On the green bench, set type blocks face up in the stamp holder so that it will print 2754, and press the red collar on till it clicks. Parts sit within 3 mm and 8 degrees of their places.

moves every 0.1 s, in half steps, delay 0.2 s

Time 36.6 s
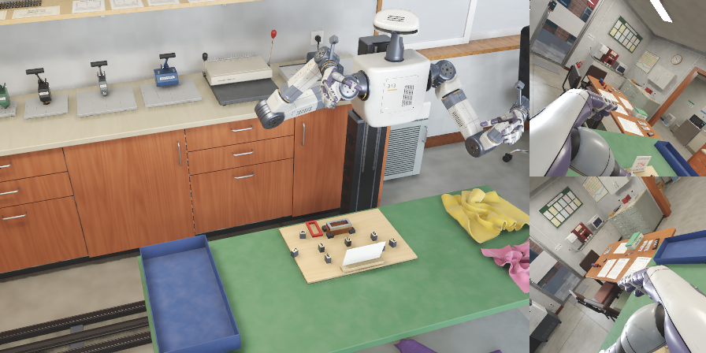C534 R570695663564525427424506435096t515488623i521606624m504606625r487607622l472604602e506745727 L698727661406519472475520595096t515512623i521394624m504394625r487393622l472396602e728791746

hold
R500496500 L500496500
R500488500e500488500 L500488500e500488500
R500474500e501476498 L500474500e500474500
R500462500e500462500 L500462500e500462500
R500452500e497448503 L500452500e501454496
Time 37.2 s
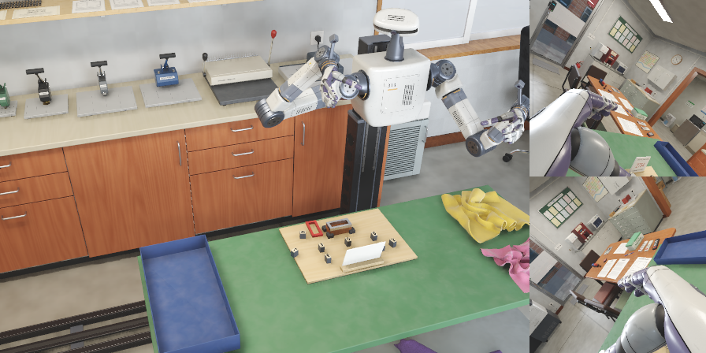C534 R570691662564525427424506435096t515488623i521606624m504606625r487607622l472604602e506742727 L698724661406519472475520595096t515512623i521394624m504394625r487393622l472396602e728788745

R500448500e496442505 L500448500e501452496
R500450500e499450504 L500452500e501454498
R500452500e499452502 L500452500e501454498
R500458500e500458500 L500458500e500456500
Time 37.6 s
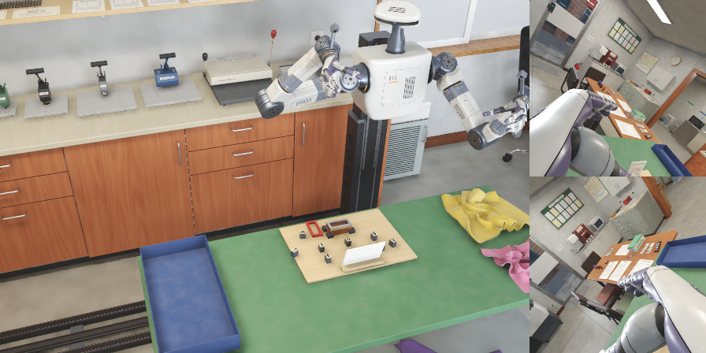C534 R570681663564525427424506435096t515488623i521606624m504606625r487607622l472604602e505731728 L698713661406519472475520595096t515512623i521394624m504394625r487393622l472396602e728779745

R500458500e500458500 L500458500e500456500
R500458500e500458500 L500456500e500456500
R500456500e500456500 L500454500e500456500
R500456500e500456500 L500456500e500456500
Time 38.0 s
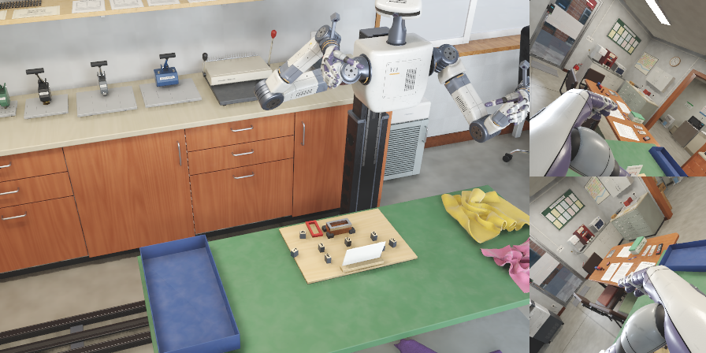C534 R569672662564525427424506435096t515488623i521606624m504606625r487607622l472604602e505722728 L698704661406519472475520595096t515512623i521394624m504394625r487393622l472396602e728770745

R500456500e501456498 L500456500e499456502
R500454500e501456498 L500456500e499456502
R500456500e501456498 L500456500e499456502
R500456500e501456498 L500456500e499456502
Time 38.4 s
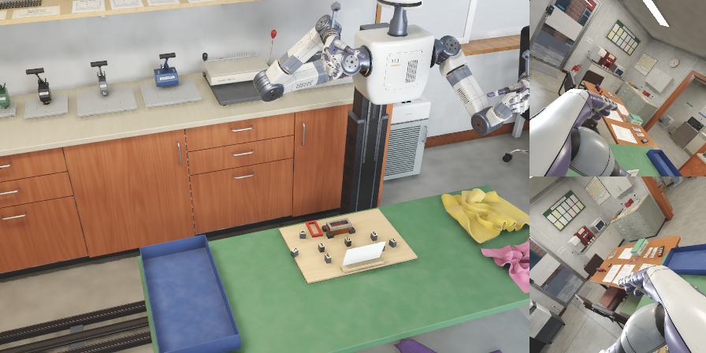C534 R570664662564525427424506435096t515488623i521606624m504606625r487607622l472604602e505713728 L698697661406519472475520595096t515512623i521394624m504394625r487393622l472396602e728761745

R500456500e501456498 L500456500e499456502
R500460500e503462497 L500460500e499458504
R500470500e505476493 L500470500e498466506
R500484500 L500484500e498480506
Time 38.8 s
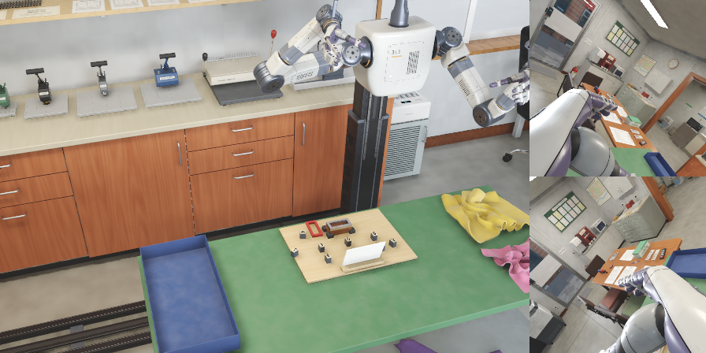C534 R570655663564525427424506435096t515488623i521606624m504606625r487607622l472604602e505705728 L698688661406519472475520595096t515512623i521394624m504394625r487393622l472396602e728752745

hold
hold
hold
hold
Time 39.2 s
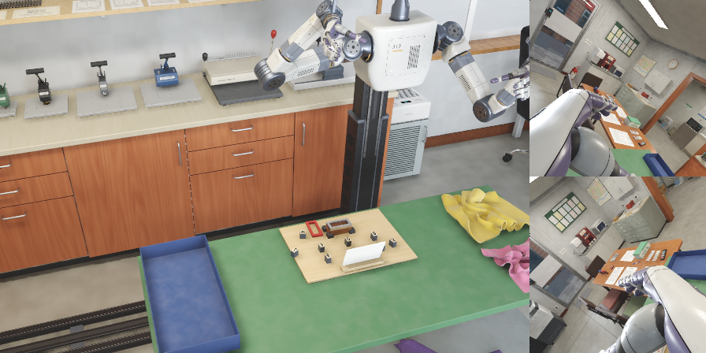C534 R570654662564525427424506435096t515488623i521606624m504606625r487607622l472604602e506704727 L698686661406519472475520595096t515512623i521394624m504394625r487393622l472396602e728750746

hold
hold
B500497500
B500492500
B500486500
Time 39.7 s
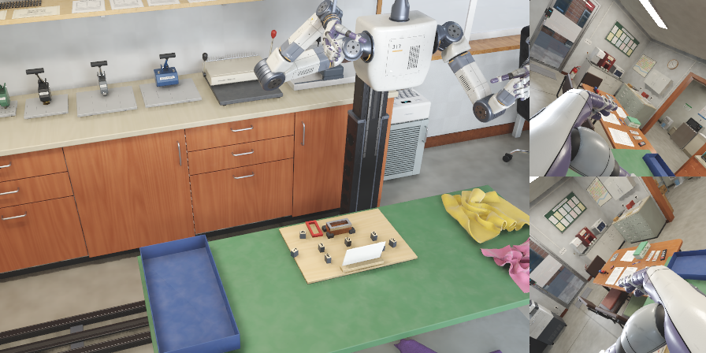C534 R569653663564525427424506435096t515488623i521606624m504606625r487607622l472604602e506704727 L698686661406519472475520595096t515512623i521394624m504394625r487393622l472396602e728750746

B500480500
B500474500
B500469500
B500464500
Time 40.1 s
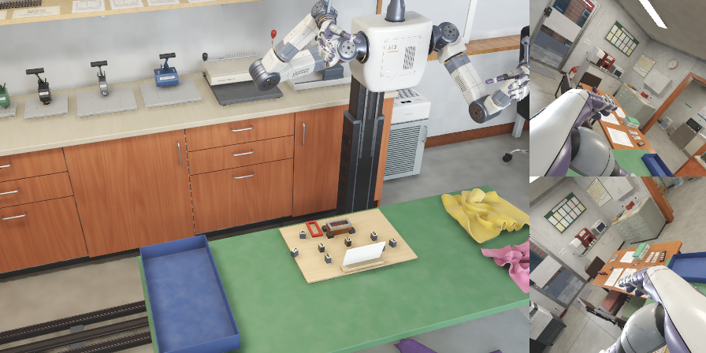C534 R562653660564525427424506435096t515488623i521606624m504606625r487607622l472604602e498704724 L690686658406519472475520595096t515512623i521394624m504394625r487393622l472396602e720750743

B500460500
B500455500
B499451500
B499447500
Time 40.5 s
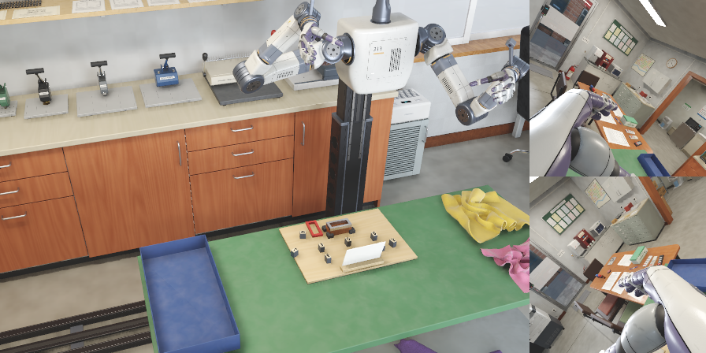C534 R545653655564525427424506435096t515488623i521606624m504606625r487607622l472604602e481704719 L674686653406519472475520595096t515512623i521394624m504394625r487393622l472396602e703750738

B500443500
B500440500
B500436500
B500434500
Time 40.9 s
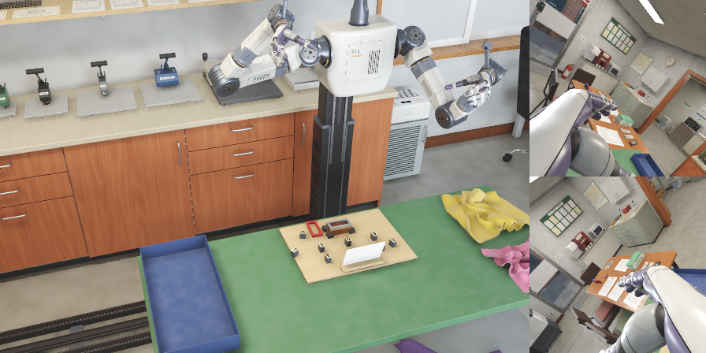C534 R521653648564525427424506435096t515488623i521606624m504606625r487607622l472604602e457704712 L650686646406519472475520595096t515512623i521394624m504394625r487393622l472396602e680750731

B500432500
B500430500
B499428500
B499428500
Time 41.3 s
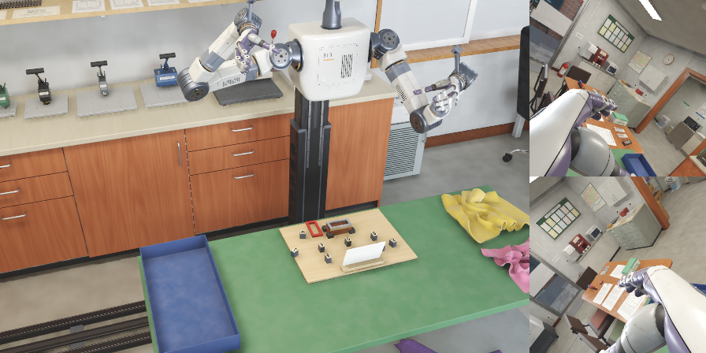C534 R493653638564525427424506435096t515488623i521606624m504606625r487607622l472604602e429704703 L621686636406519472475520595096t515512623i521394624m504394625r487393622l472396602e651750721

B500428500
B500428500
B500427500
B500427500
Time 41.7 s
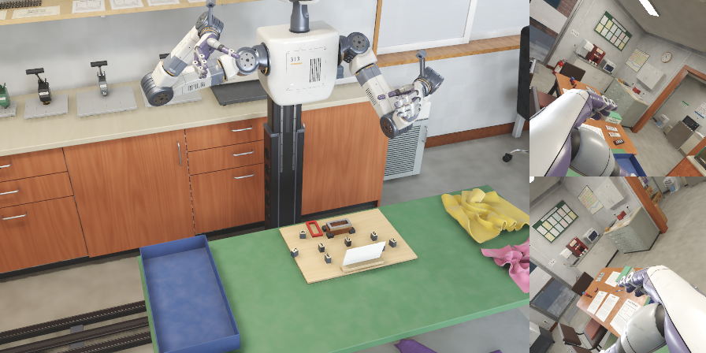C534 R462653629564525427424506435096t515488623i521606624m504606625r487607622l472604602e398704693 L590686627406519472475520595096t515512623i521394624m504394625r487393622l472396602e620750712

B500428500
B499430500
B499433500
B500435500
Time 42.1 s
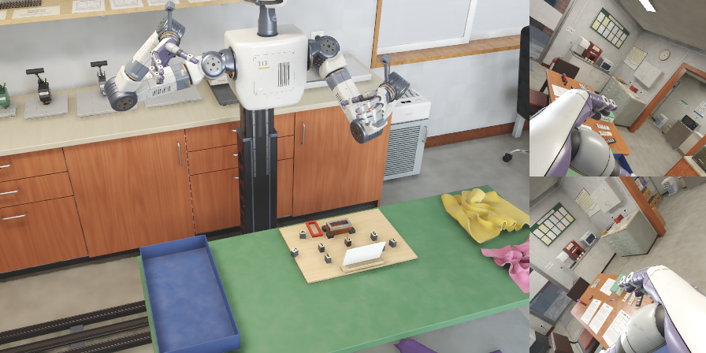C534 R428654618564525427424506435096t515488623i521606624m504606625r487607622l472604602e368704684 L556686616406519472475520595096t515512623i521394624m504394625r487393622l472396602e590750703

B500438500
B500441500
B500445500
B500448500
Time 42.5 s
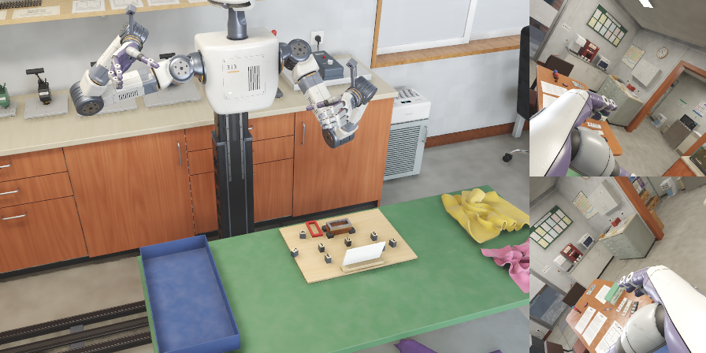C534 R405654611564525428424506435096t515488623i521606624m504606625r487607622l472604602e342704676 L534686609406519472475520595096t515512623i521394624m504394625r487393622l472396602e564750694

B500452500
B500456500
B500461500
B499467500
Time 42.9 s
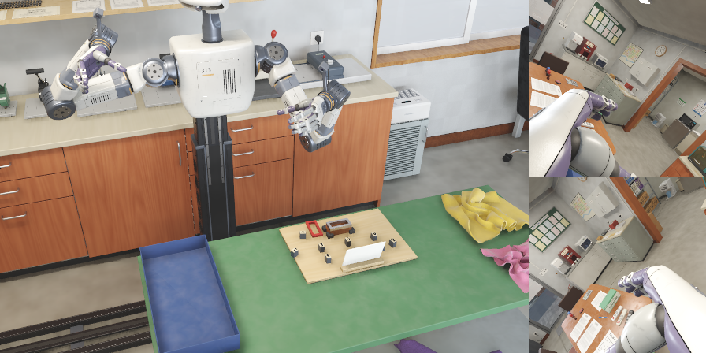C534 R384653604564525428424506435096t515488623i521606624m504606625r487607622l472604602e321704669 L513686603406519472475520595096t515512623i521394624m504394625r487393622l472396602e543750688

B499472500
B500477500
B501482500
B500488500
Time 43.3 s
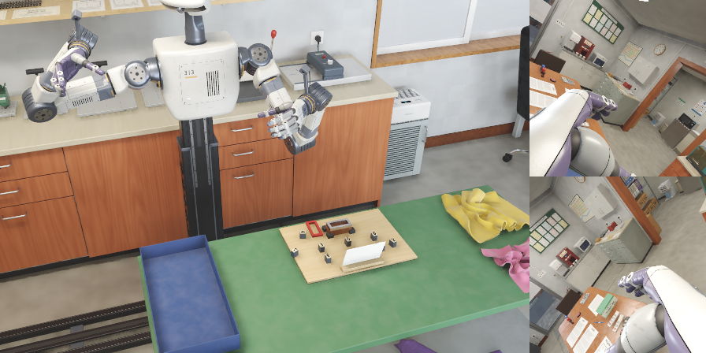C534 R372653601564525427424506435096t515488623i521606624m504606625r487607622l472604602e309704665 L501686599406519472475520595096t515512623i521394624m504394625r487393622l472396602e531750684

B499493500
hold
hold
hold
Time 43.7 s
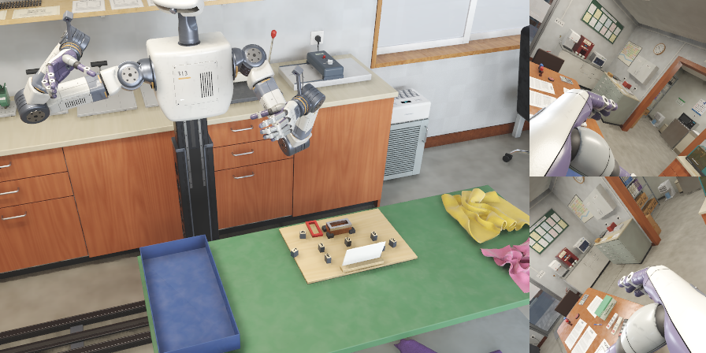C534 R369653600564525428424506435096t515488623i521606624m504606625r487607622l472604602e306704664 L497686598406519472475520595096t515512623i521394624m504394625r487393622l472396602e528750683

hold
hold
hold
hold
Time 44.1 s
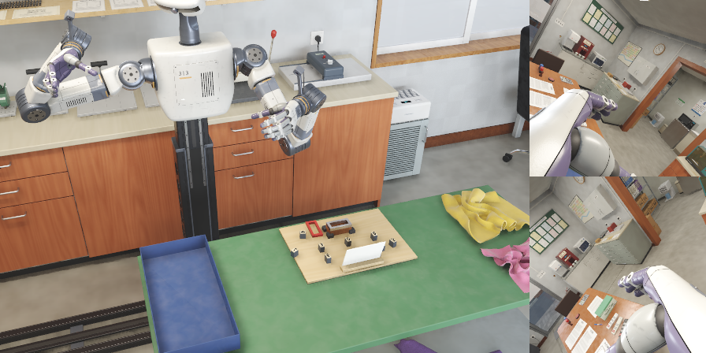C534 R369653600564525427424506435096t515488623i521606624m504606625r487607622l472604602e306704664 L498686598406519472475520595096t515512623i521394624m504394625r487393622l472396602e528750683

hold
hold
hold
hold
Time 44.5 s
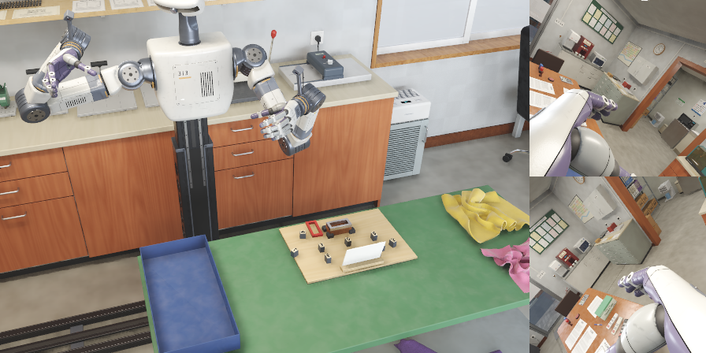C534 R369653600564525427424506435096t515488623i521606624m504606625r487607622l472604602e306704664 L498686598406519472475520595096t515512623i521394624m504394625r487393622l472396602e528750683

hold
Li498500500m500512501r500507501l500501500
Li496500500m500543488r500533498l502518507
Li495500500m501558464r502561474l505549500
Lm502542455r502553453l507561474
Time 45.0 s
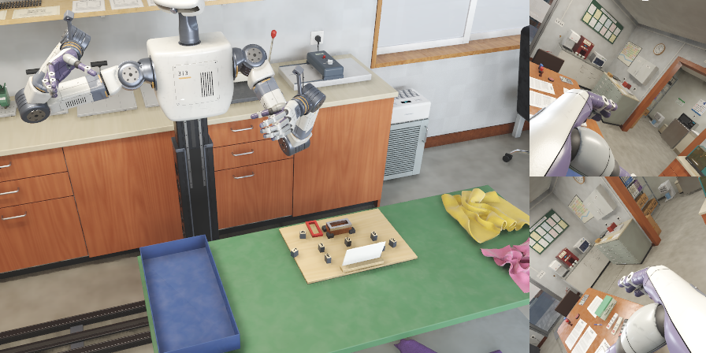C534 R369653600564525427424506435096t515488623i521606624m504606625r487607622l472604602e306704664 L498686598406519472475520595087t515512623i518395624m504427619r487418621l473408607e528750683

Li498500500m502518467r504528453l505542452
Lm501504487l503514463
Lm500501493r500501492l500500482
Lr500500498l500499496
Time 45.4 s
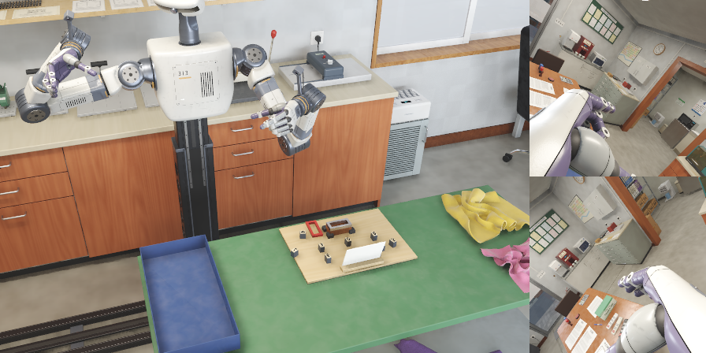C534 R369653600564525427424506435096t515488623i521606624m504606625r487607622l472604602e306704664 L498686598406519472475520595072t515512623i515395624m506456579r490460571l479462565e528750683

Lm500500497r500500498l500499497
Ri498500500m500488501r500494501l500499500 Lr500500498
Ri496500500m500457488r500467498l502482507 Lr500500498
Ri495500500m502442464r502439474l505451500
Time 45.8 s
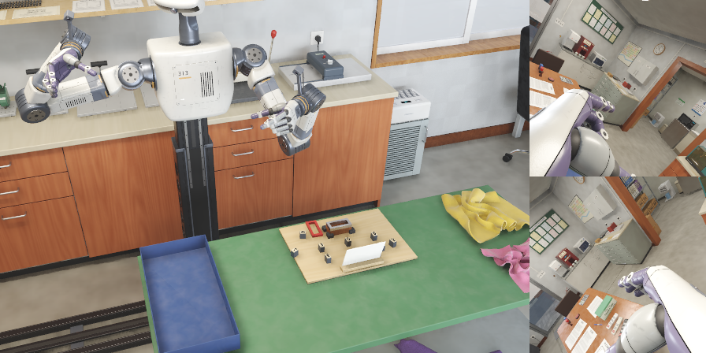C534 R369653600564525427424506435096t515488623i520606624m504597626r487602622l472602603e306704664 L498686598406519472475520595072t515512623i515394624m506456575r490461568l478461560e528750683

Rm502458455r502447453l507439474 Lr500499499
Ri498500500m502482467r504472453l505458452 Lr500499499
Rl503486463
Rm500499493r500499492l500500482
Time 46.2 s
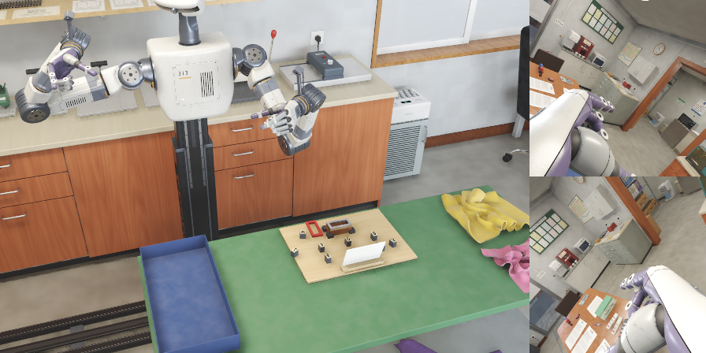C534 R369653600564525427424506435072t515488623i516604624m506545581r490541578l478538578e306704664 L498686598406519472475520595072t515512623i515394624m506456575r490460567l478461560e528750683

Rr500500498l500501496
R509508499503494499500t500510501i500490501r500501496l501501497 L506508500504496501500t500490502i500510502
R527524497505482498500t500512501i500489501 L523522502510490502500t500488502i500511502
R549544495510468497500t500514501i500486501 L540538502519482501500t500486501i500513501
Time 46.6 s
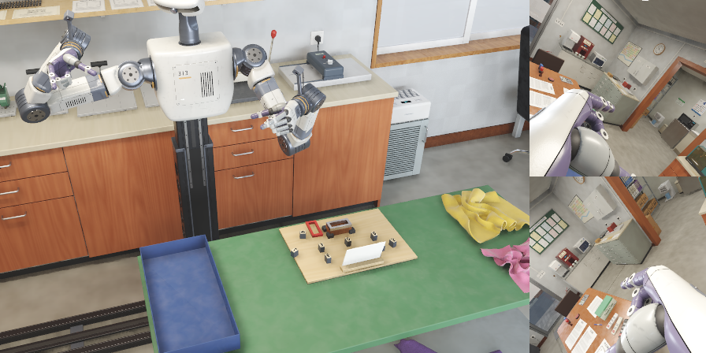C534 R370654600565525428425507434067t515490624i515602625m506544575r490540569l478539561e306704664 L498686598406519471475519595068t515510624i515398625m506456575r490460566l478461560e528750683

R569560492514458497500t500512500i500487500 L552552505525478501500t500490500i500511500
R583570491517452496500t500513500i500487500 L561562504527474502500t500492499i500510499
R586574492519450496500t500512500i500488500 L564566505529470503500t500491499i500510499
R586572494520452497500t500509500i500495500 L566566506529468503500t500490500i500510500
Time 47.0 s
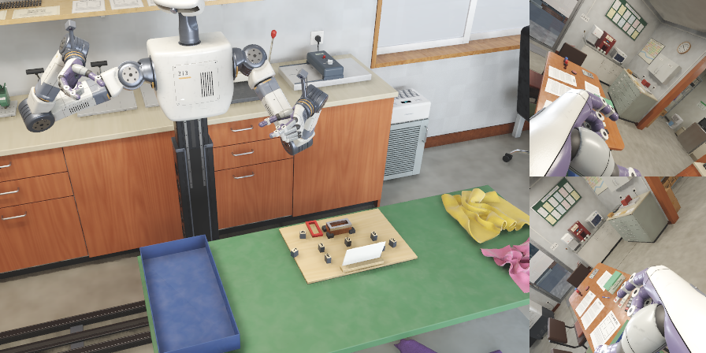C534 R383665599582529450445515418041t515508624i515584625m506544575r490540566l479539560e309714661 L508696598411523461461504592044t515494625i515414626m506456575r490460566l478461560e532753690

R586572494520454499500t500503500i500496500 L564568507530466501500t500496500i500505500
R587572497520458499500t500502500 L564570507529466498500t500497500i500503500
R587572497519462501500i500496500 L562568507529466496500t500498500
R589574498518464503500t501512498i501487498m500500497r500500498l500500498 L564570507528466494500t500497500
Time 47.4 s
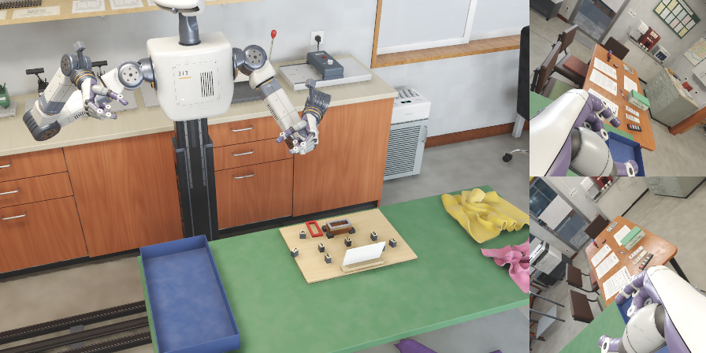C534 R403682600594532486477529407029t515516624i515577625m506544575r490540566l479539560e313719658 L523712599423533445439485577031t515486624i515423625m506457575r490460566l478461560e535755698

R591574498518468505500t500504500i500496500m500500499r500500499l500500499 L562570505526464493500t500494500i500507500m500500499r500500499
R591574503517474506500t499498500i499504500m500500501r500500501l500500501 L562570505525464490500t500498500i500501500m500500499
R590574505514478509500r500500501 L562568505525464490500m501500500
R590572505511480511500t500497500l500500501 L561568504523464490500m500500501
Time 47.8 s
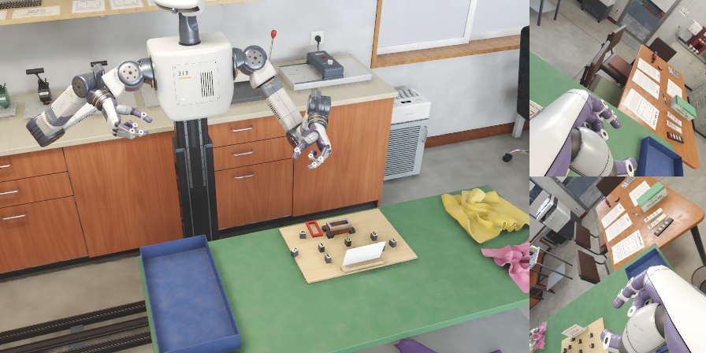C534 R419695601593535508494539408022t515521624i516572625m506543573r490540566l479539559e319722650 L535725600437546437423477559025t515482624i515427625m506457574r490460566l478461560e537757704

R591572507508482514500 L561568504520464486500
R591572507505484515500 L561570504518464486500
R591572509501486515500 L563568503516466485500
R593572510496486516500 L563568503515466484500
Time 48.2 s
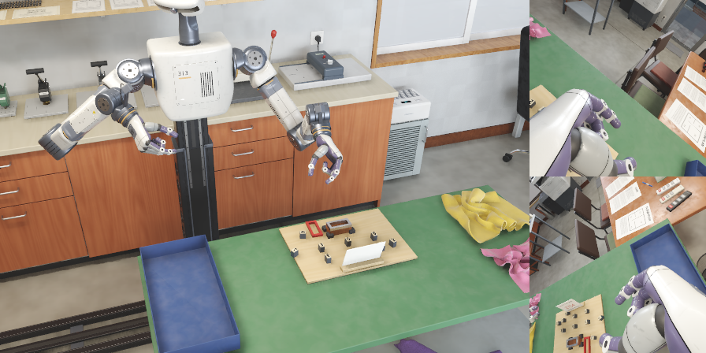C534 R437709603588542522502544410027t515518624i515576625m506544574r490540566l479539560e332729640 L548739600458559431409477535027t515482624i515424625m506457575r490460566l478461560e537758707

R593570510492486516500 L564568501512466485500
R593570510489484517500 L564568501510468485500
R591570509485484516500 L562566500509468486500
R591570509484484515500 L563568498508468486500
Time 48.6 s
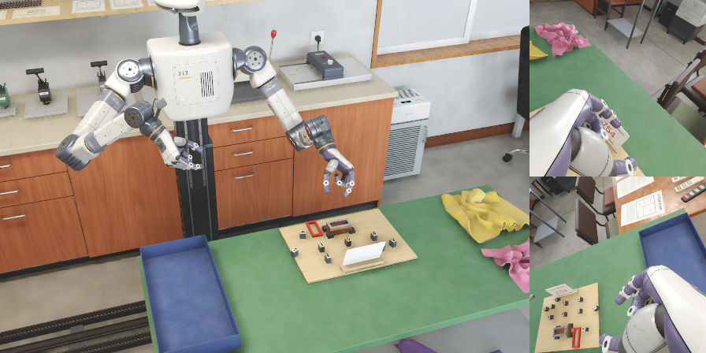C534 R455724605580552529507540409027t515518624i515576625m506544574r490540566l479539560e348735634 L562753601481569430402484511027t515483624i515424625m506457575r490460566l478461560e536760708

R591570509480484512500 L563570498507468488500
R591570507479482509500 L563570496506468490500
R591572507480482507500 L563568496505468491500e490498481
R590574506481484505500 L562566496505470491500
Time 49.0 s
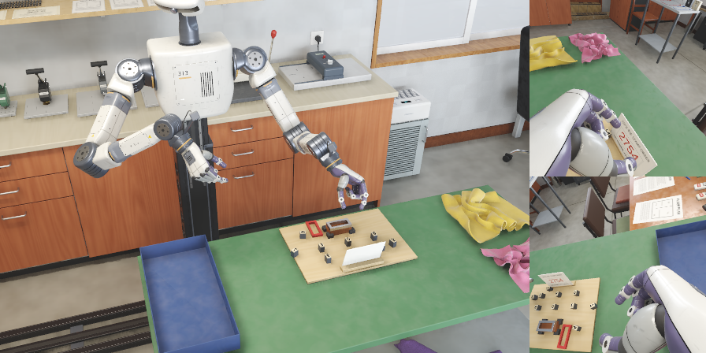C534 R476741607570564532517528405027t515518624i515576625m506544574r490540566l479539560e363740631 L577769600504574432401493486027t515483624i515424625m506457575r490460566l478461560e533761706

R588574506480484503500 L559562497505470493500
R588576506480486501500 L553558497504472495500
R586574505484490498500 L545550496504476495500
R587578508485492494500 L537540497501482496500
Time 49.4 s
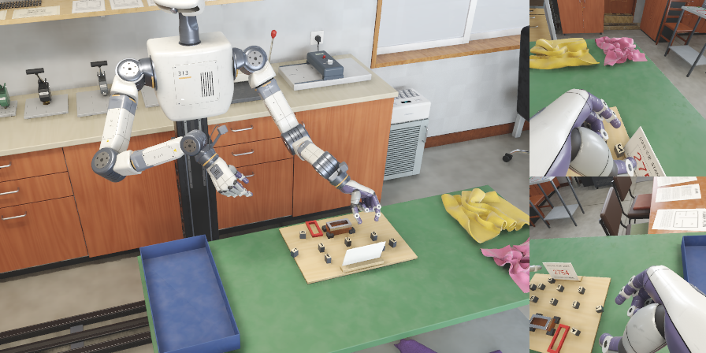C534 R491754608565569530526517405027t515518624i515576625m506544574r490540566l479539560e376745632 L588780600519575437405498469027t515483624i515424625m506457575r490460566l478461560e531760701

R587578508486494492500e561530525 L527530497501486498500
R584578509488496491500e562528528 L517520500501490498500
R583578506491500490500e566528536 L509508499
R579578507494502489500e565530542
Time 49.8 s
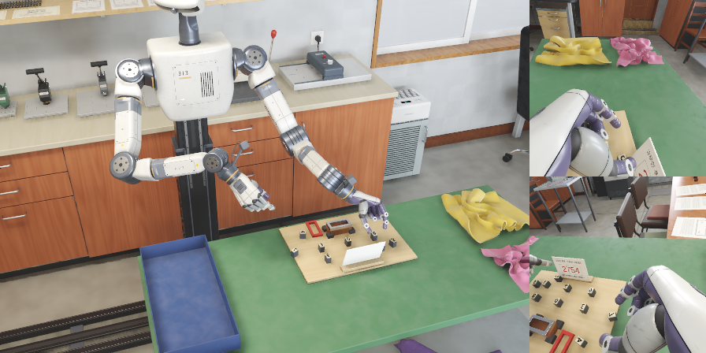C534 R509769609566570527532507405027t515518624i515576625m506544574r490540566l479539560e389750637 L594786600527575440409500459027t515483624i515424625m506457575r490460566l478461560e530758696

R568568507496504488500e560526540 L500500500
R555556506497504490500
R538538502497504492500
R523526500
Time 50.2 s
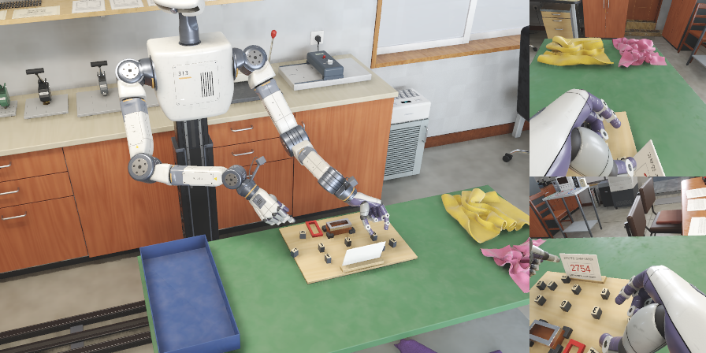C534 R524783611571566525532501405027t515518624i515576625m506544574r490540566l479539560e401755644 L595787600527575440409500459027t515483624i515424625m506457575r490460566l478461560e530758696

hold
R503502499501502498500
hold
hold
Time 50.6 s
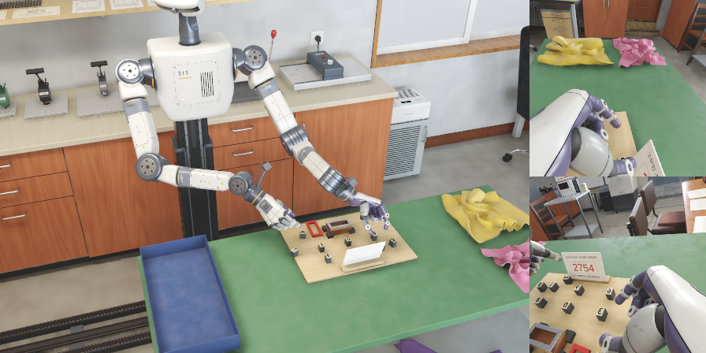C534 R527786611573565523530500405027t515518624i515576625m506544574r490540566l479539560e404756647 L594787600527575440409500459027t515483624i515424625m506457575r490460566l478461560e530758696

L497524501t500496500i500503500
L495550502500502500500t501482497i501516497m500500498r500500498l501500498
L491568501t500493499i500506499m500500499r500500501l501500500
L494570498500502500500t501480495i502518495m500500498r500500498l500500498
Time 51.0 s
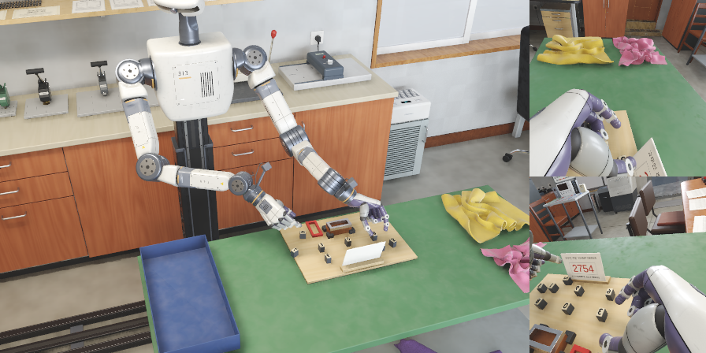C534 R527786611573564523530500405027t515518624i515576625m506544574r490540566l479539560e404756647 L594793600527575440409500459012t516472623i516434624m506457573r490460565l479461559e529759696

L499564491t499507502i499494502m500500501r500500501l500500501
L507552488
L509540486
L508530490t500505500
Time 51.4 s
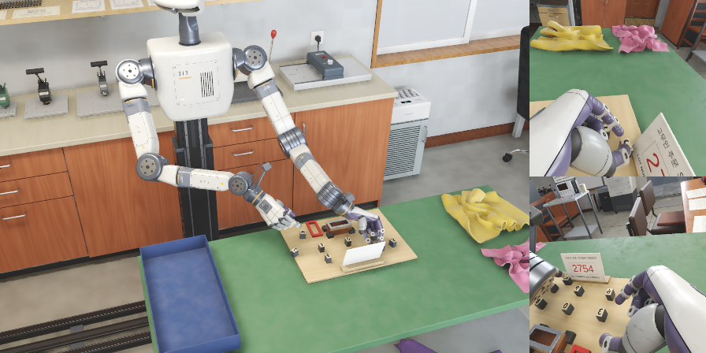C534 R527786611573564523530500405027t515518624i515576625m506544574r490540566l479539560e404756647 L594805598526575440408500460017t515475625i515430625m506457574r490460566l479461559e527758693

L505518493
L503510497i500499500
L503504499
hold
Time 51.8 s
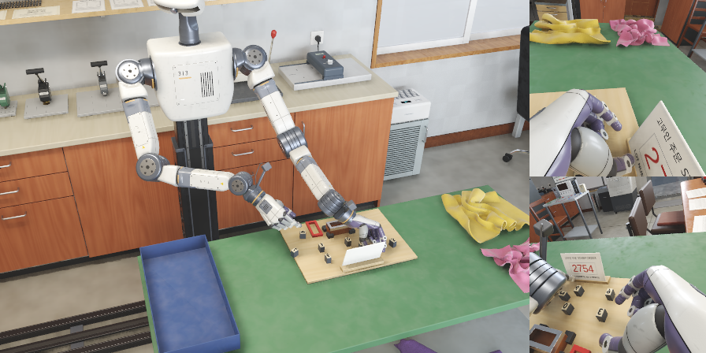C534 R527786611573564523530500405027t515518624i515576625m506544574r490540566l479539560e404756647 L595809597526575440408500460021t515478624i515429626m506457574r490460566l479461560e527756690

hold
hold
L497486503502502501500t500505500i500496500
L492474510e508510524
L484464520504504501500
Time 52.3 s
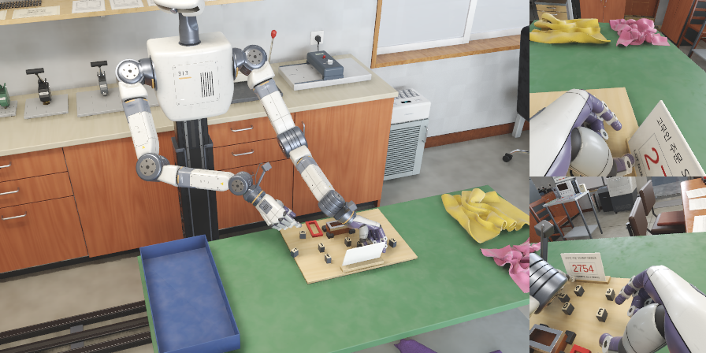C534 R527786611573564523530500405027t515518624i515576625m506544574r490540566l479539560e404756647 L595809597526575440408500460021t515478624i515428626m506457574r490460566l479461560e527756690

L475462531506508502500t500501500
L465464542509512504500
L460468549509514504500
L458474548509514504500
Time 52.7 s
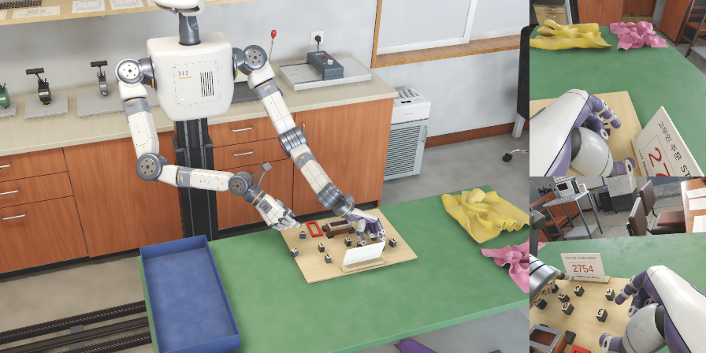C534 R527786611573564523530500405027t515518624i515576625m506544574r490540566l479539560e404756647 L591802601523578441407500464028t515483624i515424626m506457574r490460566l479461560e528761700

L463484546509512504500
L471498532507510503500
L483508517506508502500
L493508506
